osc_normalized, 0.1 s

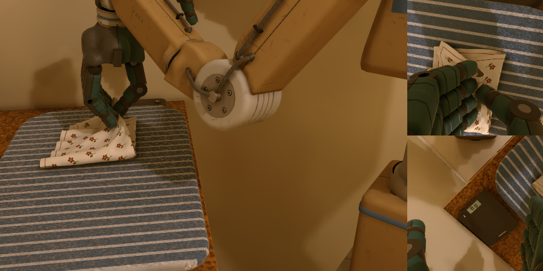R 646 4 266, 0 0 -100, 0 100 0, 156, tips 0 -96 181, 43 93 184, 14 93 184, -14 93 184, -43 93 184. L 574 254 153, 17 0 -99, -57 -82 -10, 0, tips 0 14 181, 43 -7 184, 14 -7 184, -14 -7 184, -43 -7 184. Camera -94 785 515, 56 -69 -46, -78 -62 -1

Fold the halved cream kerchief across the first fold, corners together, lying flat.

[0.000, 0.000, 0.000, 0.000, 0.000, 0.000, -1.00, 0.000, 0.000, 0.000, 0.000, 0.000, 0.000, 0.000, 0.000, 0.000, 0.000, 0.000, 0.000, 0.000, 0.000, 0.000, 0.003, -0.010, -0.033, 0.001, 0.044, 0.019, 1.00, 0.000, 0.000, 0.000, 0.000, 0.000, 0.000, 0.000, 0.000, 0.000, 0.000, 0.000, 0.000, 0.000, 0.000, 0.000]
